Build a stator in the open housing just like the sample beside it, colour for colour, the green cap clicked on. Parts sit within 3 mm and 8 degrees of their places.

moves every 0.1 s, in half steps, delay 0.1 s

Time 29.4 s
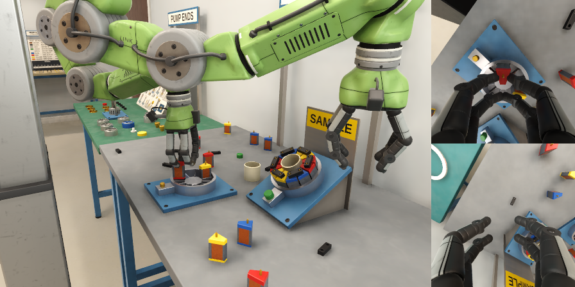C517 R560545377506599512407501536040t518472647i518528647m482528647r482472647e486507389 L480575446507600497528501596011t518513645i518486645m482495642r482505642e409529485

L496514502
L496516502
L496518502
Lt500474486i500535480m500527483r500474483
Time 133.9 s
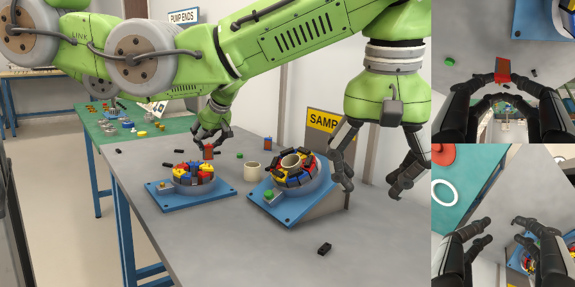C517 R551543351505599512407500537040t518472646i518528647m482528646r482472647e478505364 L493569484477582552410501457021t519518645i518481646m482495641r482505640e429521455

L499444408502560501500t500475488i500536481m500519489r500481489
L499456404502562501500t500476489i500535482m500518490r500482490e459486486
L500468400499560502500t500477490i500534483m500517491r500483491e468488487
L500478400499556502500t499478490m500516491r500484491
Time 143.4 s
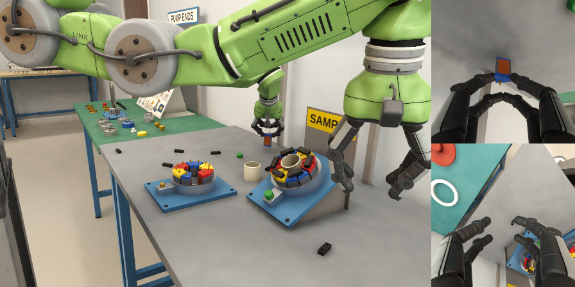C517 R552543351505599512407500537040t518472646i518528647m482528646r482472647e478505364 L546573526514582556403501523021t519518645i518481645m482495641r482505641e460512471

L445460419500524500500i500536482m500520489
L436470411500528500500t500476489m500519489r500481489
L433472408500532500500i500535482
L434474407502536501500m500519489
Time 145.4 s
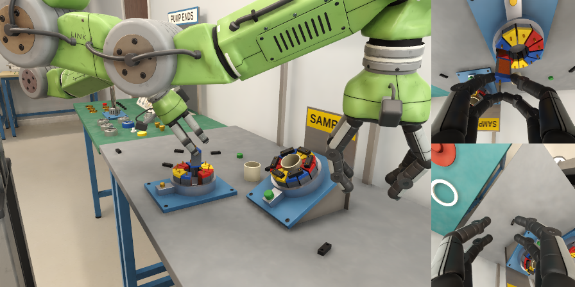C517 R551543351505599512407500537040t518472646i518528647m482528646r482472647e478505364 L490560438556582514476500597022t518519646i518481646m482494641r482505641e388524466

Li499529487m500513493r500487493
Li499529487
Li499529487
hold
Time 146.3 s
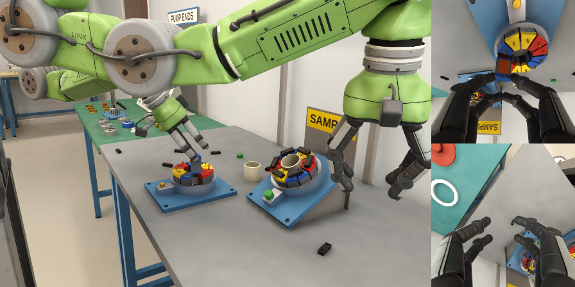C517 R551543351505599512407500537040t518472646i518528647m482528646r482472647e478505364 L490563437558581513477501597022t518519646i518481646m482494641r482505642e387524468

L497514500i499527488
L497518500
L497520500
L497522500
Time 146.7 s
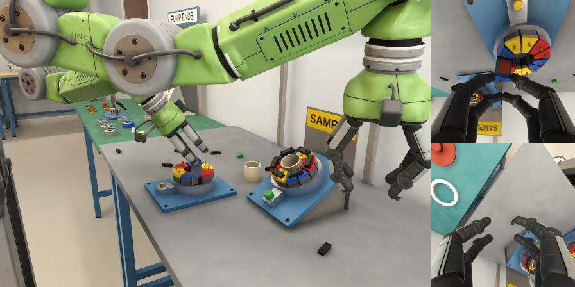C517 R551543351505599512407500537040t518472646i518528647m482528646r482472647e478505364 L489566437558580513477501597022t518519646i518481646m482494641r482505642e386525468

L497520500
L494518501
L496514499
L500512497
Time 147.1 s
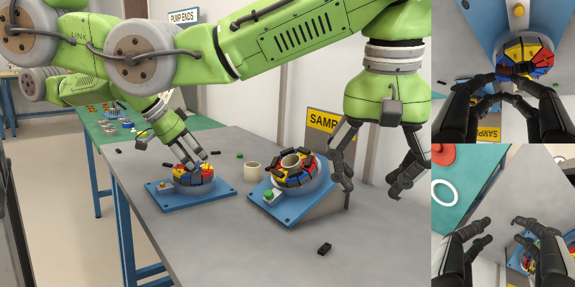C517 R551543351505599512407500537040t518472646i518528647m482528646r482472647e478505364 L489570437558580513477501597022t518519646i518481646m482494641r482505642e386526468

L500512497
L500512500
L499512502
L497512500
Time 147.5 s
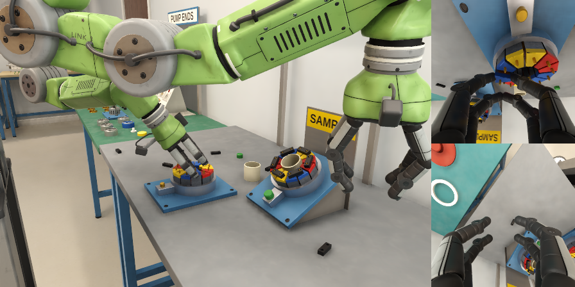C517 R551543351505599512407500537040t518472646i518528647m482528646r482472647e478505364 L490573437558580513477501597022t518519646i518481646m482494641r482505642e386527468

L497514500
L497512500
L497508500
Li499527488
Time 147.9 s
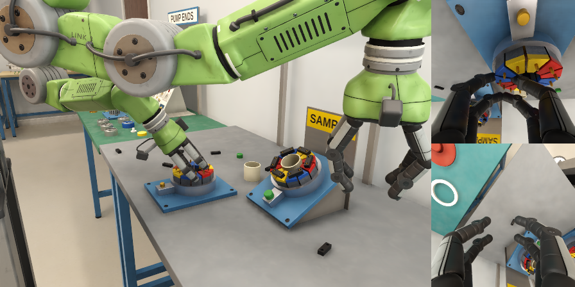C517 R551543351505599512407500537040t518472646i518528647m482528646r482472647e478505364 L490576437558580513477501597022t518519646i518481646m482494641r482505642e386527468

Li499527488
Lt501481492i499527488m500512494r500488494
Li499527488
Rt500498501i500502501m500503501r500498501 Li499527488
Rt500487504i500513503m500513503r500487503 Lt500481492i499527488
Rt500472504i500530503m500530503r500470503 Li499527488
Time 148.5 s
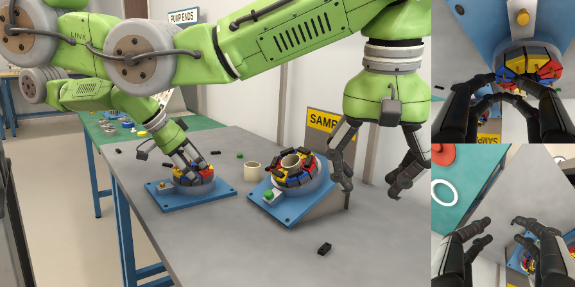C517 R551543351505599512407500537042t518470647i518529647m482529647r482471647e478505364 L490576437559580513477501597022t519519646i518481646m482494641r482505642e386527468

Rt500465501i500539500m500539500r500461500 Li499527488
Rt500470497i500533497m500533497r500467497 Li499527488
Rt500481496 Li499527488
Rt500489497 Li499527488
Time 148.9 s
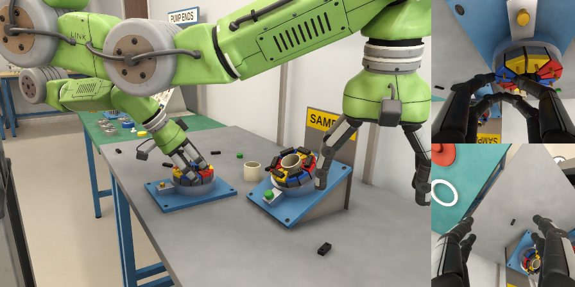C517 R551543351505599512407500537114t518435649i518566649m482566649r482434649e478505364 L490576437559580513477501597022t519519646i518481646m482494641r482505642e386527468

Li499527488
Rt500499499 Li499527488
Rt500501500 Li499527488
R495504507500496500500t500508500i500495499m500495500r500505499 Lt500490497i499515495m500506497r500494497
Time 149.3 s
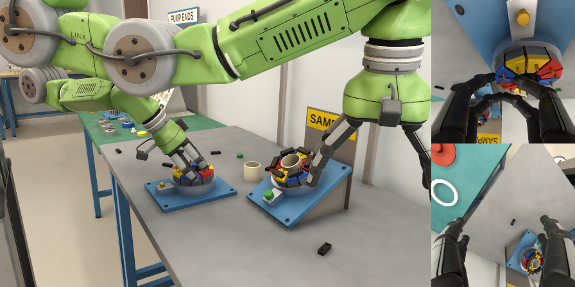C517 R551543351505599512407500537126t518426646i518573647m482573647r482427647e478505364 L490576437559580513477501597022t519519646i518481646m482494641r482505642e386527468

R492516519498488499500t500512501i500489500m500489500r500511500 Lt500500499i500501500m500501500r500499500
R491532530500478497500t500512500i500489500m500489500r500511500 Lt500501500i500499500m500499500r500501500
R493542537501468498500t500509499i500489499m500490499r500511499 L497506500t500501500i500498500m500499500r500501500
R495550545500458500500t500506499i500490499m500490499r500510499 Lt500501500i500498500m500498500r500502500
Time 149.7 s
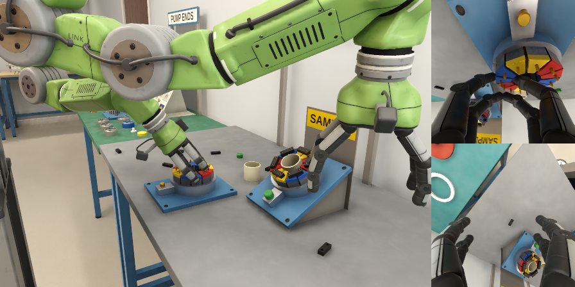C517 R550548355505599512403501526107t518438647i518562647m482562647r482438647e476508365 L490576437558580513477501597026t519521646i518480646m482493642r482507642e386527468

R493556549500450500500t500505500i500489500m500489500r500510500 Lt500502500i500498500m500498500r500502500
R491558550500444500500t500505500i500488500m500488500r500512500 L499488502t500506500i500494500m500488502r500513502
R490556549500442500500t500506500i500488497m500487497r500512497 L499470502t500506500i500495500m500485503r500515503
R493554549501442498500t500508500i500488493m500488493r500512494 L504450512500502500500m500486503r500514503
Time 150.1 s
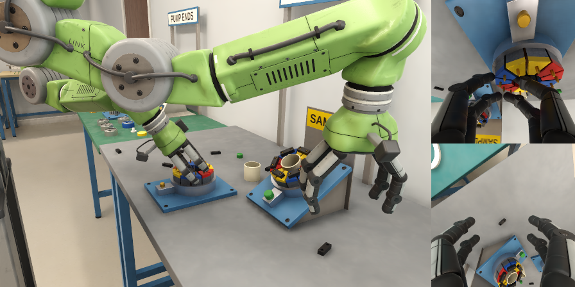C517 R549560365499599512401500489087t518445646i518548647m482549647r482451647e475511368 L490575437558580513477501597034t519525646i518476646m482486643r482514643e386527468

R493554549501442498500t500509500i500488487m500487487r500512487 L515436528500506500500i500498500m500490502r500510502
R491556550501444498500t500509498i500489487m500489487r500512487 L524434549499510504500i500498500m500494501r500507501e494480474
R489558554501446498500t500509494i500496493m500496493r500504493 L534442570498516506500m500496501r500504501
R489558551501454498500t500509490i500497496m500497496r500503496 L539450587500522507500
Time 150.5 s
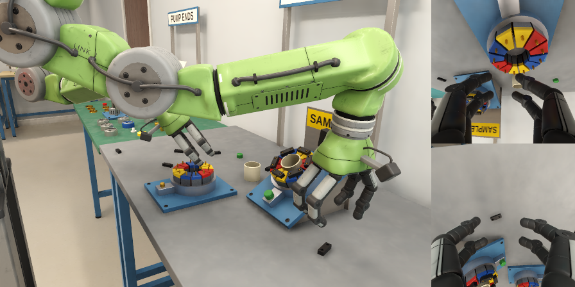C517 R547572376494599512414501450059t518457645i518532633m482532633r482468633e475515371 L493563444557581509482501598040t519528646i518472646m482474646r482526646e385523463

R490554542501462498500t500511487 L539454597500524507500r500501501
R492546529500474500500t500510494i500496498m500496498r500504498 L533454602500526510500
R496536517501486498500t500509501i500486494m500486494r500514494 L524454608502528511500
R498524506t500497502i500500499m500501500r500500499 L516456612502528511500
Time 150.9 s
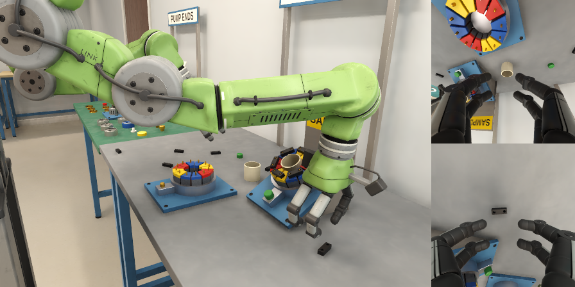C517 R546583383491599510429500430044t518470634i518529630m482529630r482470631e476518373 L501553464553585498500502600040t519528646i518472646m482473646r482528647e396521456

Rt500499496i500504501m500504501 L507462611504526512500
Ri500507503 L493468610505524513500
Rm500503501 L480474611505524513500
R496498499r500499501 L469478610505520513500
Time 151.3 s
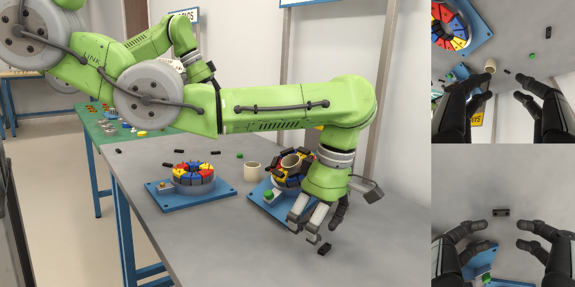C517 R546585384492599510429502429044t518470631i518530630m482530630r482470630e475518372 L501546487544589490519502598040t519528646i518472646m482473646r482528647e410517461

L458480608505516513500
L451486607507512515500
L448490605507508515500
L443494602507504515500e522480545
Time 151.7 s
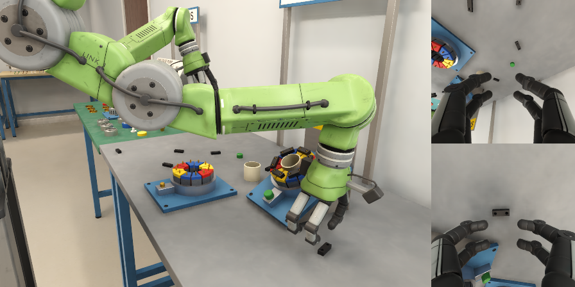C517 R546585384492599510429502429044t518470631i518530631m482530631r482470631e475518372 L492543509535593488530502595040t519528646i518472646m482473646r482528647e417510470

L435494599507500515500e514486542
L426496590507498515500
L421496581505496513500
L414498574505492513500e492488526
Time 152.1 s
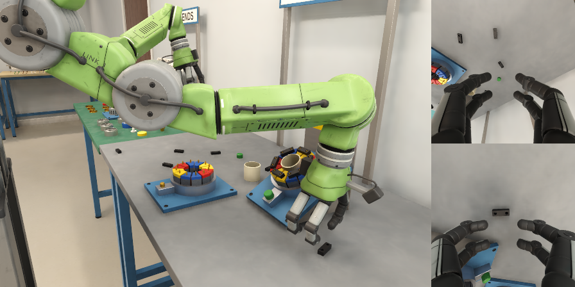C517 R546585384492599510429502429044t518470631i518530631m482530631r482470631e475518372 L478542529526596490530502595040t519528646i518472646m482473646r482528647e418506477

L410500571505490513500e492494526
L406504563505490513500
L404508557505490511500
L404512545503492510500
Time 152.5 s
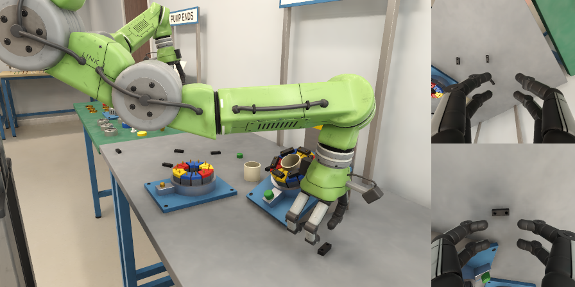C517 R546585384492599510429502429044t518470631i518530631m482530631r482470631e475518372 L459542543519598494523501597040t519528646i518472646m482473646r482528647e415505482

L412510534503494510500e481502506
L428506522503494507500e483504503
L446506513501496506500e489504502
L467504509502498504500
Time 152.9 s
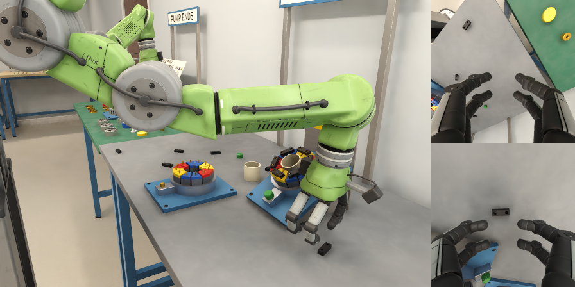C517 R545585384492599510429502429044t518470631i518530631m482530631r482470631e475519372 L443544550515599496518501598040t519528646i518472646m482473646r482528647e412505482

L486502502
hold
hold
hold
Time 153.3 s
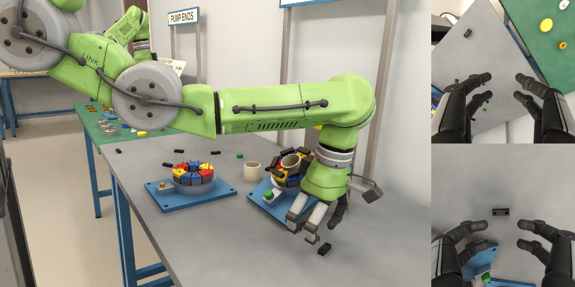C517 R546585384492599510429502429044t518470631i518530631m482530631r482470631e475519372 L440544551514599497518501598040t519528646i518472646m482473646r482528647e411505482

hold
R500500497 L498498496
R501502496
hold
hold
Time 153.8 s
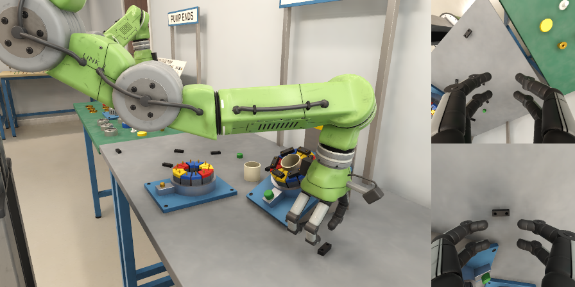C517 R546585383492599510429502429044t518470631i518530631m482530631r482470631e475519372 L440544551514599497518501598040t519528646i518472646m482473646r482528647e411505482

hold
R503510500500498500500
R507522500
R504532501500498500500
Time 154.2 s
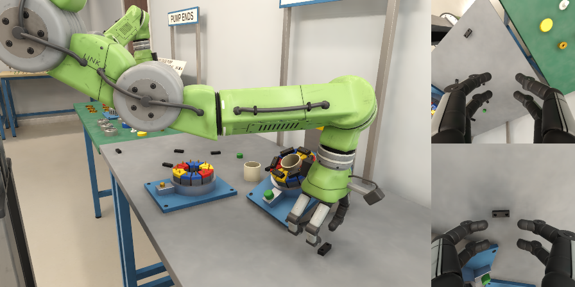C517 R546587383491599510430501429044t518470631i518530631m482530631r482470631e477519372 L440544551514599497518501598040t519528646i518472646m482473646r482528647e411505482

R500536500500498500500
R498532499
R498522499
R500510497
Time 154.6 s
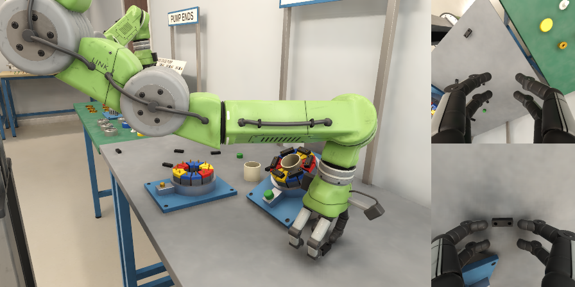C517 R547594384491599510430501428044t518470631i518530630m482530631r482470631e478521373 L440544551514599497518501598040t519528646i518472646m482473646r482528647e411505482

hold
Rt500506500i500495501m500494500r500506500
R498506499t500511500i500490501m500489500r500511500
Rt500502500i500498500m500498499r500502499
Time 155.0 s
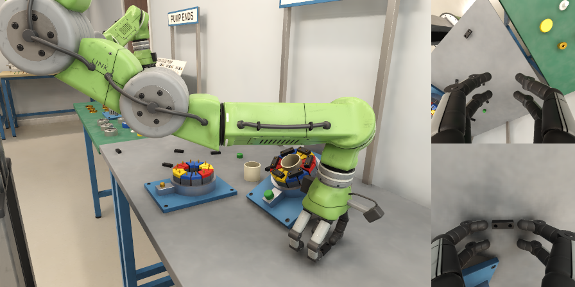C517 R547594383492599510430501428042t518471630i518529630m482529631r482471631e478521373 L440544551514599497518501598040t519528646i518472646m482473646r482528647e411505482

Rt500502499i500495499m500496498r500504498
Rt500501499i500496499m500497498r500503498
hold
Rt500503500i500496500m500496499r500504499
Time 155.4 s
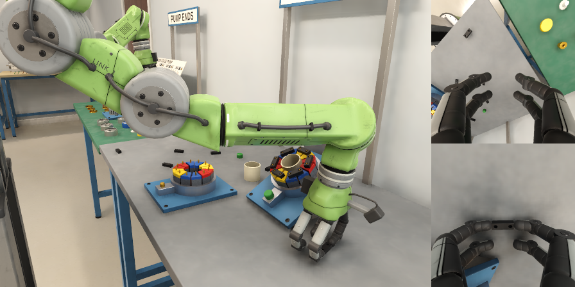C517 R547594384492599510430501428030t518477629i518523629m482522629r482478629e478521373 L440544551514599497518501598040t519528646i518472646m482473646r482528647e411505482

Rt500504500i500495500m500497499r500504499
hold
R497500498t500505500i500494500m500497500
R497490498e500490500
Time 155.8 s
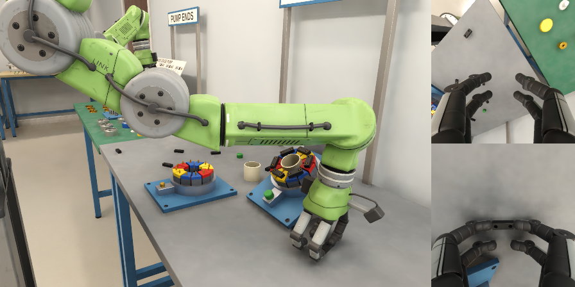C517 R547594384492599510430501428029t518477630i518523629m482519628r482482628e478521373 L440544551514599497518501598040t519528646i518472646m482473646r482528647e411505482

R496478499
R498466499
R499452502500504500500t500502499i500496498m500502501r500498501
R500434503502508501500m500503501
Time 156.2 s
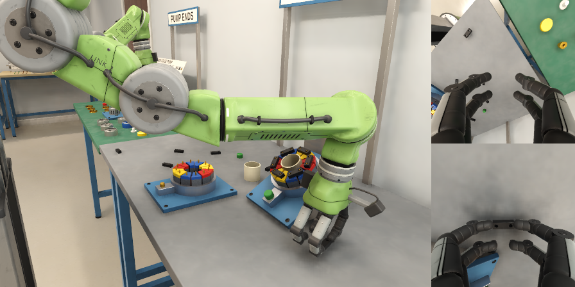C517 R547590384491599510430501428029t518478631i518523631m482517628r482482628e477519373 L440544550514599497518501598040t519528646i518472646m482473646r482528647e411505482

R500416510502512501500
R501402520502516504500i500495498m500501500
R500398542502518504500t500503498m500499500r500501500
R498404565502518504500t500504498i500494498r500502500
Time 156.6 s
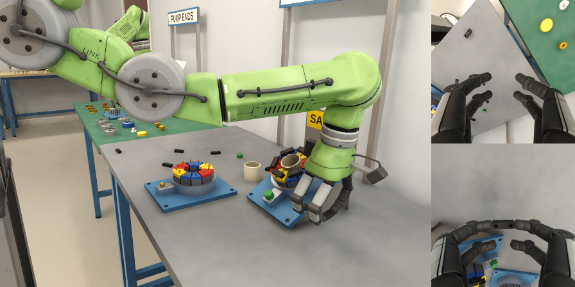C517 R547571387492599512424502436029t518478631i518523630m482519629r482481629e477513373 L440544550514599497518501598040t519528646i518472646m482473646r482528647e411505482

R492422585503516502500m500498499r500502499
R481444599503512502500t500505498i500493497m500498499r500502499
R458468600502506504500
R434488593503500502500
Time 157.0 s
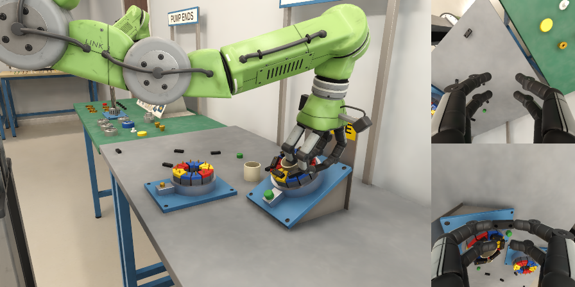C517 R545557405492599514417502444029t518478630i518523630m482517628r482483628e476510378 L440544551514599497518501598040t519528646i518472646m482473646r482528647e411505482

R412504580502492501500
R399510570500482500500
R394510567500476500500
R392510566500470500500
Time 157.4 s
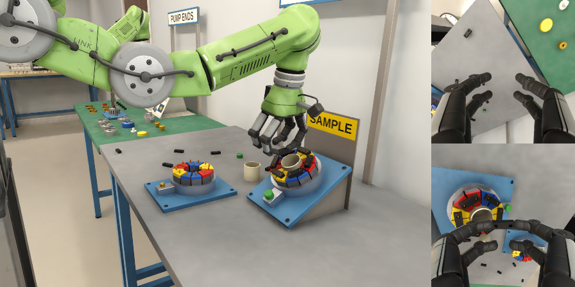C517 R526557422491599513422501437029t518478630i518523630m482517628r482483628e465513378 L440544551514599497518501598040t519528646i518472646m482473646r482528647e411505482

R393512561500468500500e456502489
R396514556498468499500
R397516552498470499500
R400522552500474500500
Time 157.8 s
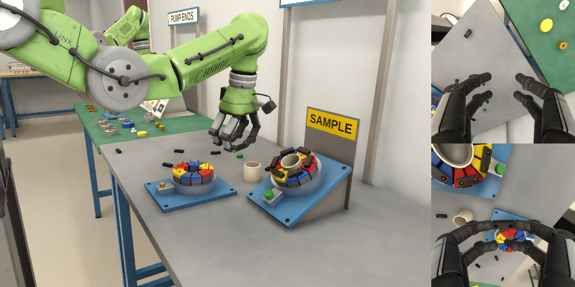C517 R507559433491599510436501424029t518478630i518523630m482517628r482483628e458513376 L440544551514599497518501598040t519528646i518472646m482473646r482528647e411505482

R417536541502482501500
R443554526
R467558511502498501500
R485548504
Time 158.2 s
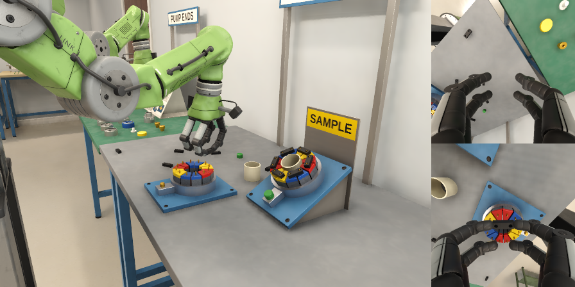C517 R489569442490599507446501416029t518478630i518523630m482517628r482483628e454519374 L440544551514599497518501598040t519528646i518472646m482473646r482528647e411505482

R494528501
Rt500503499i500494498m500501501r500499501
R500502497t500502499i500496498m500503501r500498501
Ri500496499r500497501
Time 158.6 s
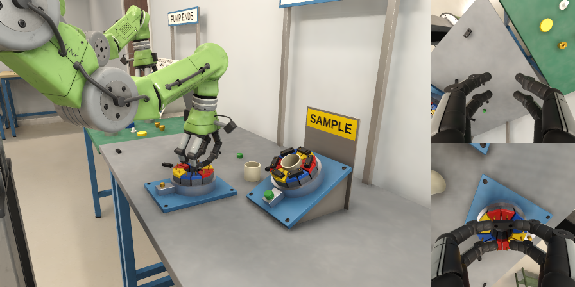C517 R488574443490599508446501416029t518478631i518523630m482517628r482483628e454520374 L440544551514599497518501598040t519528646i518472646m482473646r482528647e411505482

hold
hold
R501500498
R504500498498498499500
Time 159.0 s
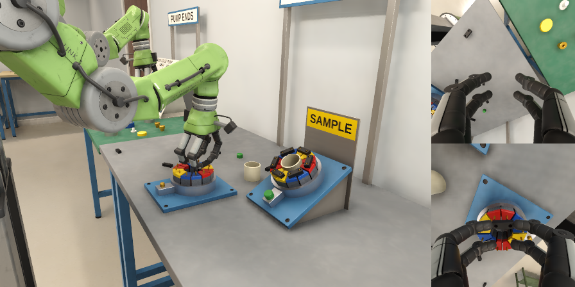C517 R488574443490599508446501416030t518477631i518523630m482520629r482481629e454520374 L440544551514599497518501598040t519528646i518472646m482473646r482528647e411505482

R506500499498498496500
R504502501498500496500
R503504500
R500506497
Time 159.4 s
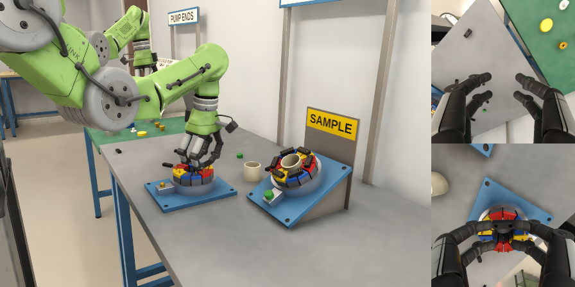C517 R490574443492599507447501415030t518477631i518523630m482520629r482480629e455520375 L440544551514599497518501598040t519528646i518472646m482473646r482528647e411505482

R500508497
R500508497
R500508497
R500506497
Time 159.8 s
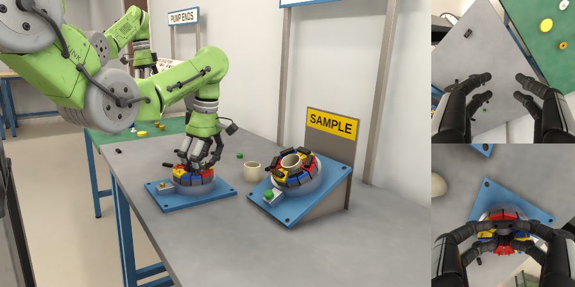C517 R490576443492599506447501415030t518477631i518523630m482520629r482480629e455521375 L440544551514599497518501598040t519528646i518472646m482473646r482528647e411505482

R500506497
R498506499
R498506499
R498504499
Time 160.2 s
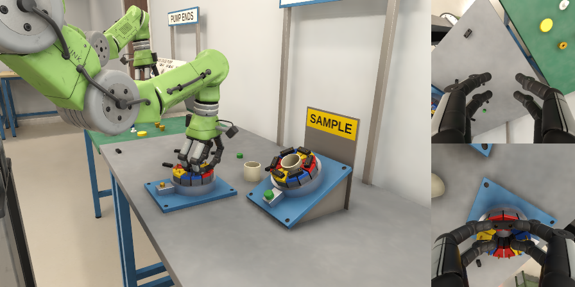C517 R490578443492599507447501415030t518477631i518523630m482520629r482480629e455522375 L440544551514599497518501598040t519528646i518472646m482473646r482528647e411505482

hold
hold
hold
Rt500501500i500498499
Rt500500501i500499500
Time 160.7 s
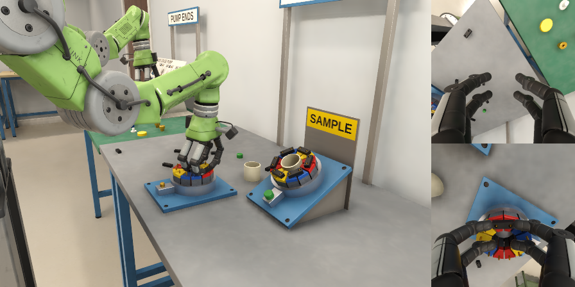C517 R490578443492599507447501415030t518477631i518523630m482520629r482480629e455522375 L440544551514599497518501598040t519528646i518472646m482473646r482528647e411505482

Rt500499500i500501500m500501500r500499500
R500500497t500498499i500502500m500502500r500498500
Rt500498499i500503500m500503500r500497500
Rt500497500i500503500m500504500r500496500
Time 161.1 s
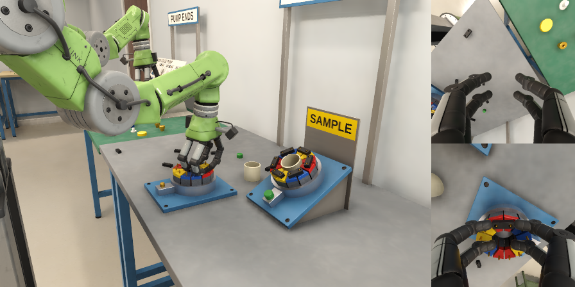C517 R490578443492599507447501415033t518476631i518525631m482521629r482479629e455522375 L440544551514599497518501598040t519528646i518472646m482473646r482528647e411505482

Rt500495500i500505500m500506501r500494501
Rt500496500i500505500m500506501r500494501
Rt500498500
hold
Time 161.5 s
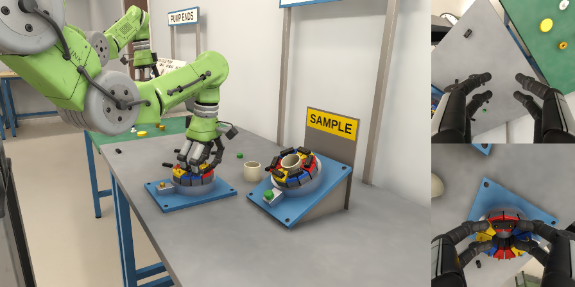C517 R490578443492599507447501415043t518471631i518530630m482527630r482473630e455522375 L440544551514599497518501598040t519528646i518472646m482473646r482528647e411505482

Ri500499500
Ri500498500
R498488499t500499500i500499500m500503501r500497501
R498468503500502500500i500501500
R487454518500512500500i500501500
